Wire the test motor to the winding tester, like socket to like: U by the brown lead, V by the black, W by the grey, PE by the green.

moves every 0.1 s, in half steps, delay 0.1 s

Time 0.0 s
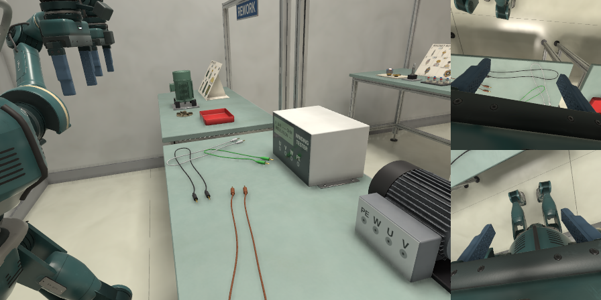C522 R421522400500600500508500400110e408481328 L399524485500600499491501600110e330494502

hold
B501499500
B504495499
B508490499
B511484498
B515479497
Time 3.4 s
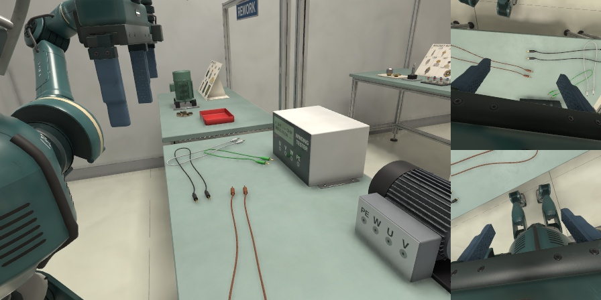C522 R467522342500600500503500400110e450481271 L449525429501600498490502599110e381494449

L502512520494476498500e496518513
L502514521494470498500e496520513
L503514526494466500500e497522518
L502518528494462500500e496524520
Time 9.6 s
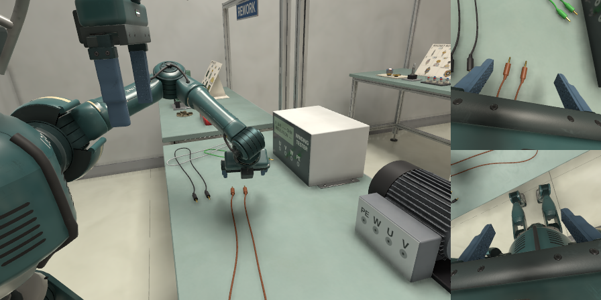C522 R467522342500600500503500400110e450481271 L505599442498571571600500502092e457527451

L502532509500502500460
L502536509500502500460
L502532509500502500460e503524503
L502528507500502500461e500526506
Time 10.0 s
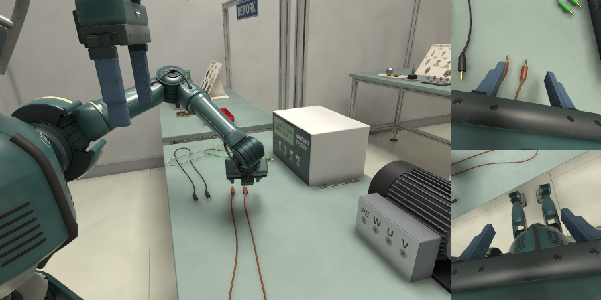C522 R467522342500600500503500400110e450481271 L506606444499571571600500501061e458530451

L501520504e501522504
L501512502
L499506502
hold
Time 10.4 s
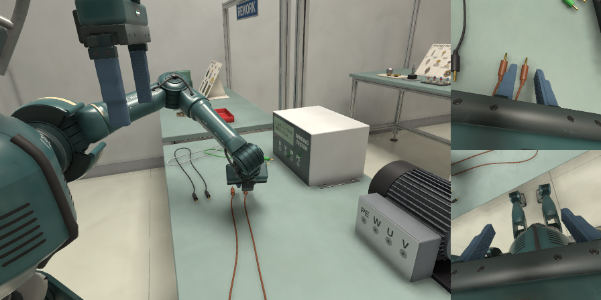C522 R467522342500600500503500400110e450482271 L506610445500571571600500500026e458534452

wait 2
L500502500
L501506502
L501508504
L501510504
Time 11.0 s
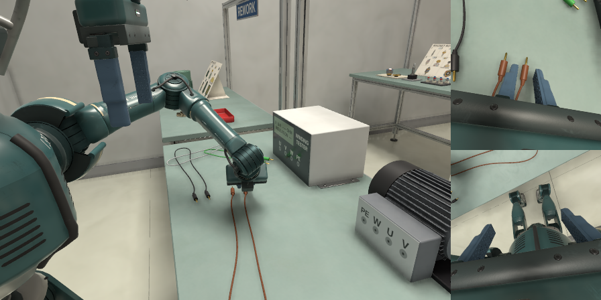C522 R467522342500600500503500400110e450482271 L506610445500571571600500500026e458535452

L500510506
L500508506
L499508504502500501494e499514504
L499510504e499514504
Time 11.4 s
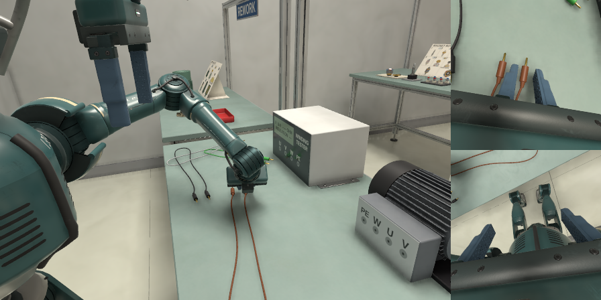C522 R467522342500600500503500400110e450482271 L506612446500571571600500500026e458535452

L499510504
L501508502
L500508500
L501506498
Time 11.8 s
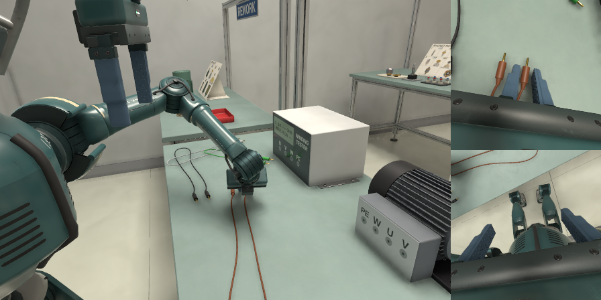C522 R467522342500600500503500400110e450482271 L506614447500570571600500500020e458538453

L500506500
L500506500
L500508500
L500508500
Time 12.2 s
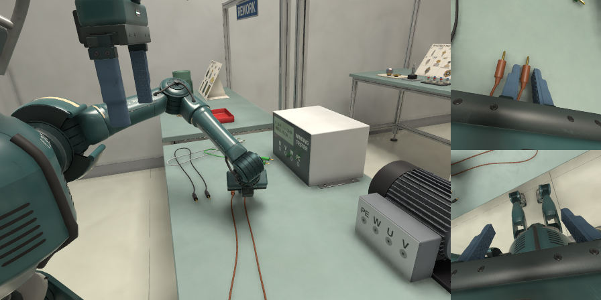C522 R467522342500600500503500400110e450482271 L506615447500570571600500500020e458538452

L500500500
hold
hold
hold
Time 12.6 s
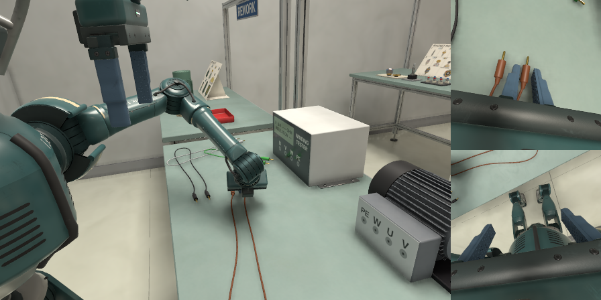C522 R467522342500600500503500400110e450482271 L506615447500570571600500500020e458538452

hold
hold
L500500500500500500480
hold
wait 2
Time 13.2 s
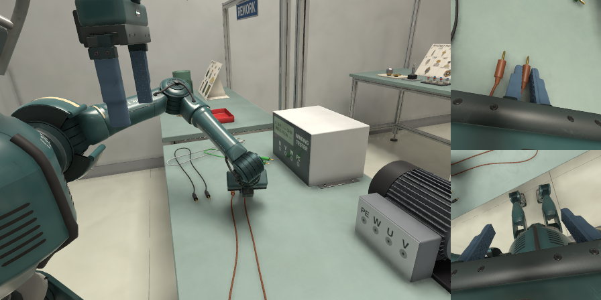C522 R467522342500600500503500400110e450482271 L506615447500570571600500500012e458538452

hold
hold
L500490500
L503476497500504500500
L511460485500512500500
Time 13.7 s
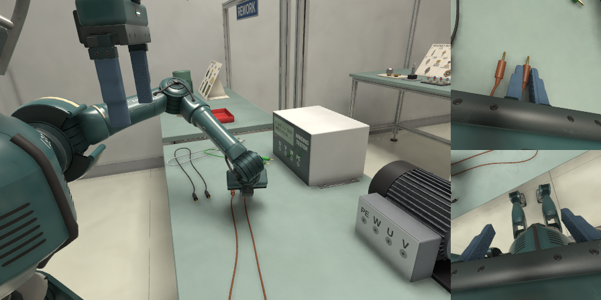C522 R467522342500600500503500400110e450482271 L506613447500570571600500499012e457537453

L519450470500522500500
L532452449500530500500
L542464431500534500500
L551480415500538500500
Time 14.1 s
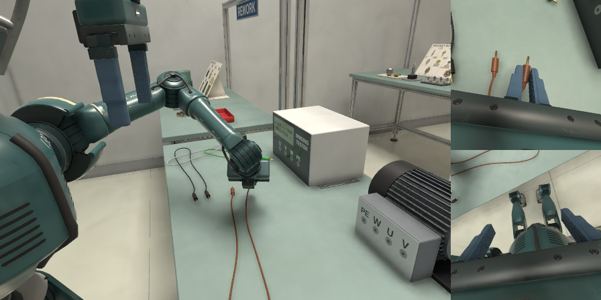C522 R467522342500600500503500400110e450482271 L511604438513570570598500482012e458534452

L555492408500538500500e540488450
L556496406500538500500e540488445
L556496406501538498500e535492448
L554496404499538498500e532498449
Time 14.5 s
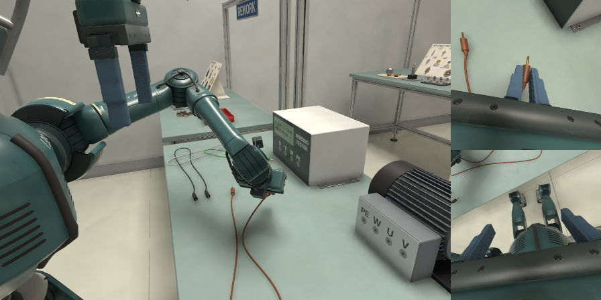C522 R467522342500600500503500400110e450482271 L525602416534570563588500452012e468531439

L554496404498538499500e530500449
L555494402498540499500e526498449
L554494404500540500500
L554494404500540500500
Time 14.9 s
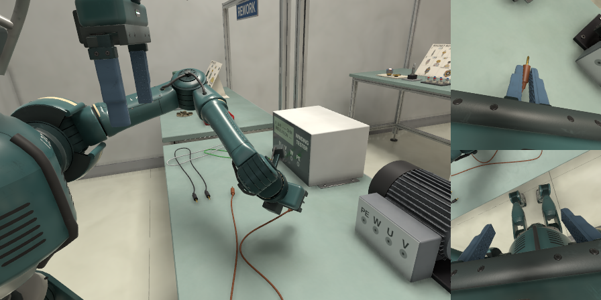C522 R467522342500600500503500400110e450482271 L535601397549570552573500431012e473530430

L552496403500538500500
L553496401498538499500
L554496404498540499500e515504452
L557504421498540499500
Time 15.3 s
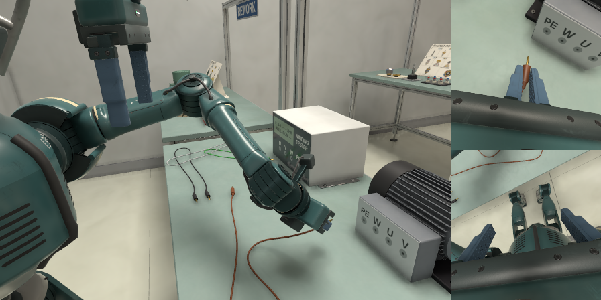C522 R467522342500600500503500400110e450482271 L548600374562571534547501412012e479532416

L559512443501536498500
L557518471501530498500
L552520493498522499500
L539514503498514499500
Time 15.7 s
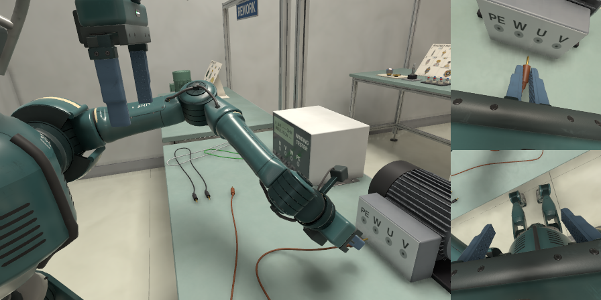C522 R467522342500600500503500400110e450482271 L559603365568570520528501404012e480535412

L524510505
L511504505
hold
L499500502
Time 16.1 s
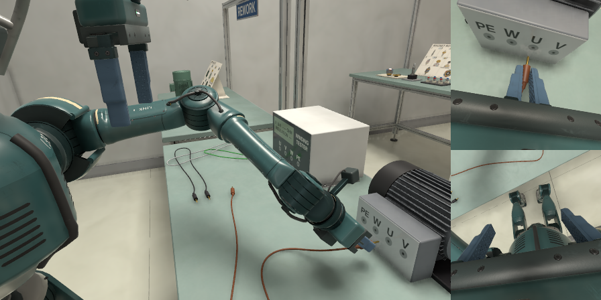C522 R467522342500600500503500400110e450482271 L563605366569570517523500403012e480538412

hold
L500500500
L504500499
L509500498
L511500497
L511498497
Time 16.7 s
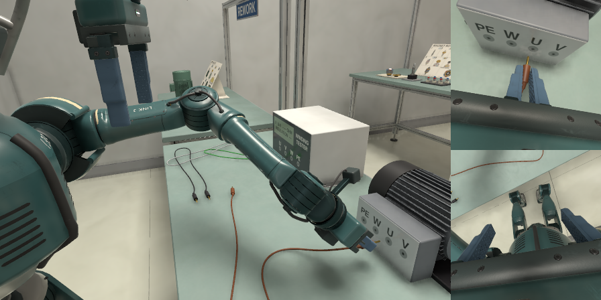C522 R467522342500600500503500400110e450482271 L564605366569570517524500403012e481539411

L511498499
L511498499
L511500499
L511500499
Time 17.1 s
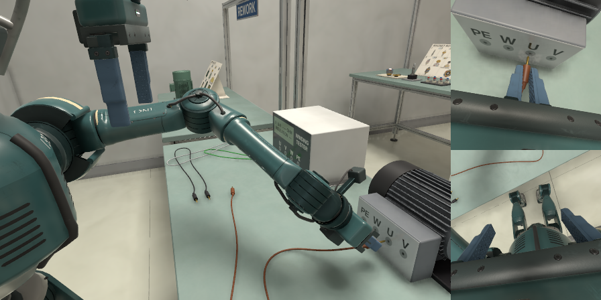C522 R467522342500600500503500400110e450482271 L567605365569570517524500403012e481540409

L510500501
L510500503
L511500503
L511500503
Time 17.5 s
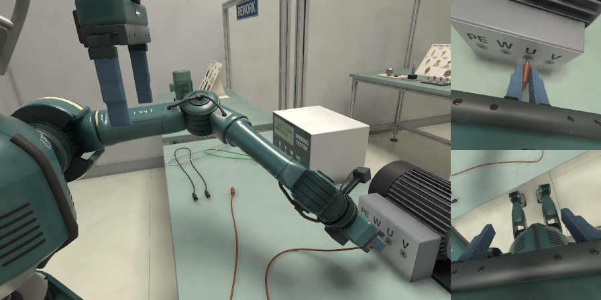C522 R467522342500600500503500400110e450482271 L569605366569570517524500403012e481541408

L511500503
L513500504
L515500505
L513500504
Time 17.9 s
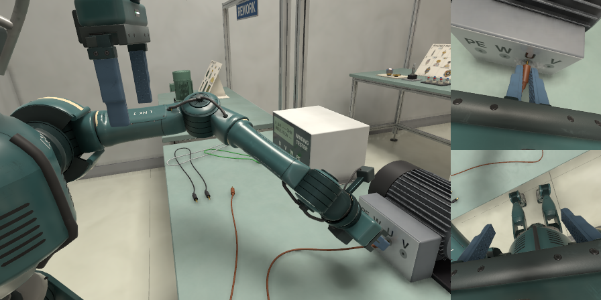C522 R467522342500600500503500400110e450482271 L571605366569571517524500403012e481542407

L515500505
L519500506
L521500506
L523500507
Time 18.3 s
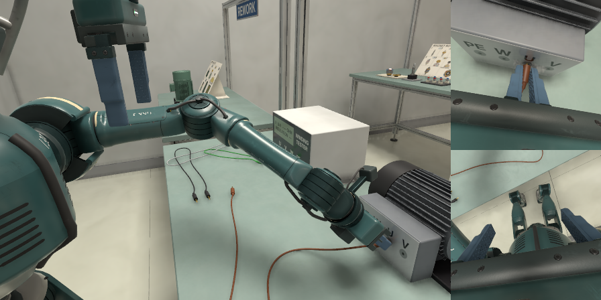C522 R466521342500600500503500400110e450482271 L571605366568571517524500403012e482542406

L515500505
L510500503
L508500502
L504498501
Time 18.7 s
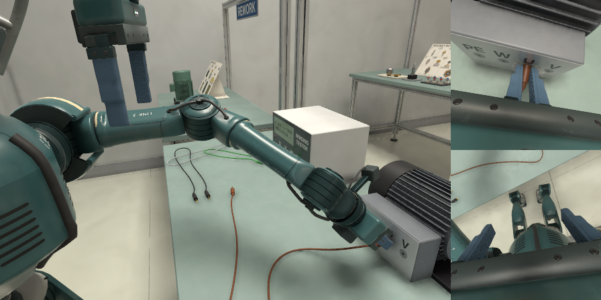C522 R466522342500600500503500400110e450482271 L572605366568571517524500403012e482542406

L500498500
L498498499
L496498499
hold
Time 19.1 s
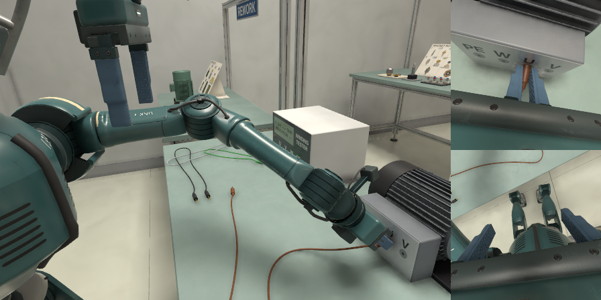C522 R467522342500600500503500400110e450482271 L572605366569570517523500403012e482542407

hold
L500498500
hold
hold
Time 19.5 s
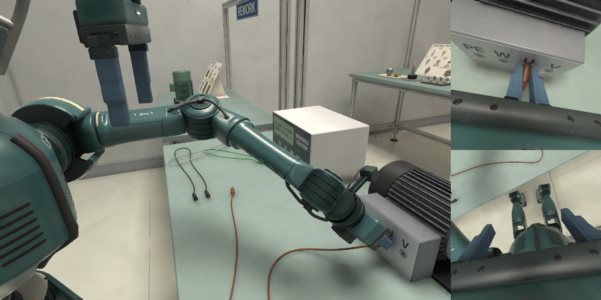C522 R467522342500600500503500400110e450482271 L572605366569570517523500403012e482542407

hold
L498500499500500500510
hold
hold
hold
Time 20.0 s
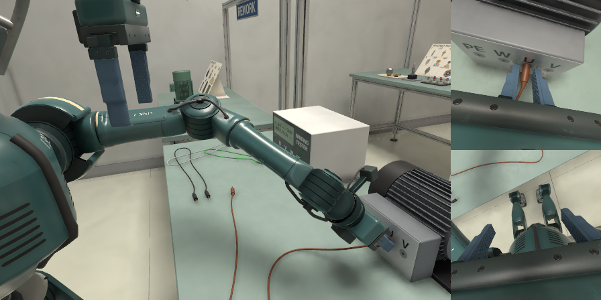C522 R467522342500600500503500400110e450482271 L572605366569570517523500403022e482542407

L498496499500500500504
L490490499
L478480497500496500500
L461470499500490500500
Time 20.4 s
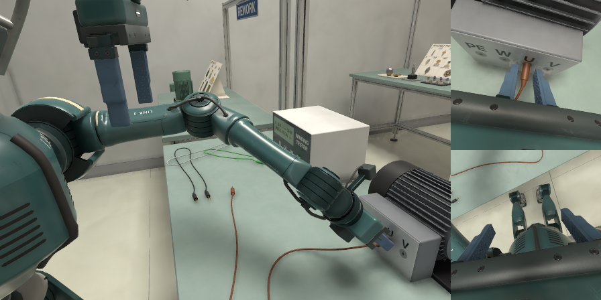C522 R467522342500600500503500400110e450482271 L571603366569570517524500403026e481541407

L445466508500482500500
L434474530500474500500
L428486551500466500500
L425500574499462502500
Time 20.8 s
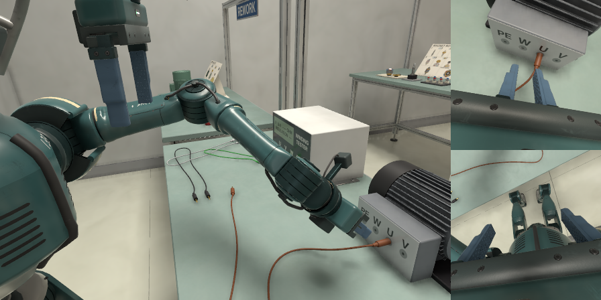C522 R467522342500600500503500400110e450482271 L556597372565570529541499409026e479533415

L425510588501462502500e482484551
L427514591502462501500e481486551
L426514593500462500500
L424512592499460502500
